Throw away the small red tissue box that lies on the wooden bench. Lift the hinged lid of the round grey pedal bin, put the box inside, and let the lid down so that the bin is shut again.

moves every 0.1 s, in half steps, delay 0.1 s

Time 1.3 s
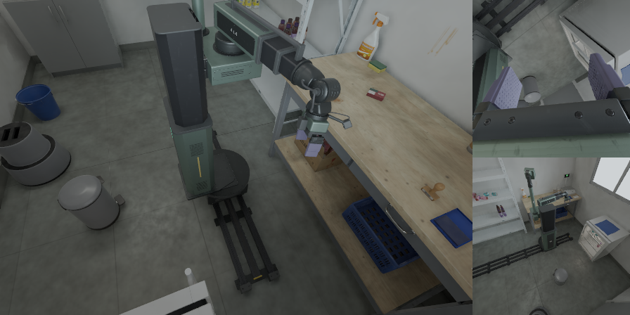C553 R570648374492594467515468406094e560602411

R532494494493466512500
R534494494493468514500
R534494496491468515500
R536494498491468515500
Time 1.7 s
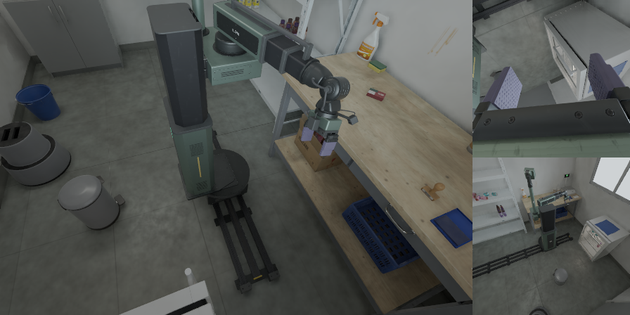C553 R578647373491591459542466416094e566603413

R536492498493468514500
R536492498493468516500
R536492500493468516500
R538492502493468516500
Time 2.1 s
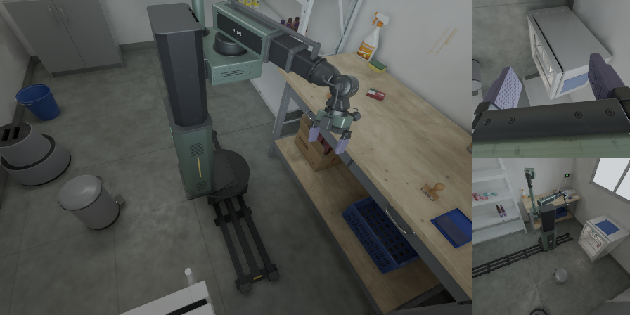C553 R585645373491588453563468429094e573603415

R538490500493468516500
R538490502493468516500
R538492504493468516500
R540492506493468516500
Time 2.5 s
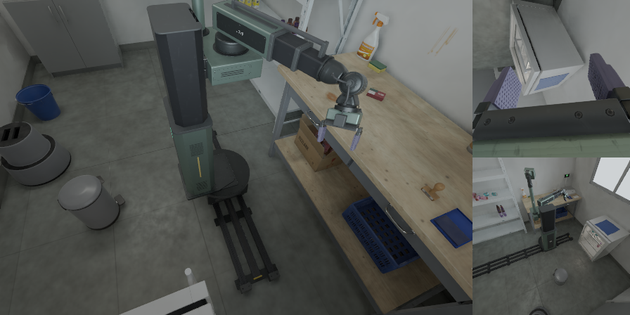C553 R593643374492584446582474449094e580602418

R540492506493468516500
R540492508493470518500
R541492510493470518500
R543492510493468518500
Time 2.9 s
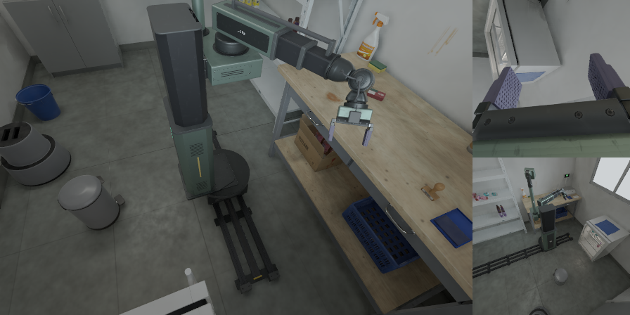C553 R603641376495580440595485472094e587602422

R543492510493468518500
R543492512493470518500
R543492514493470518500
R543492516493470518500
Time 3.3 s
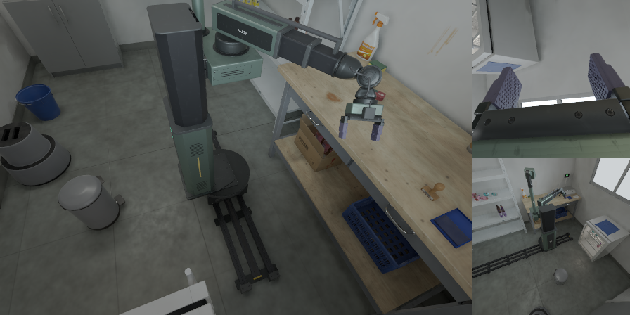C553 R613639379499576435600501499094e594602426

R543492518491470519500
R545492518491470519500
R545492520493470518500
R545492520493470520500
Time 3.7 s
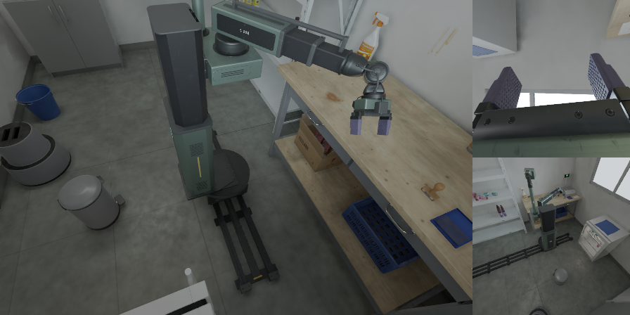C553 R622638382503572431597514519094e600603431

R543490522493470520500
R543492524493470520500
R543492526493470520500
R545494526491470521500
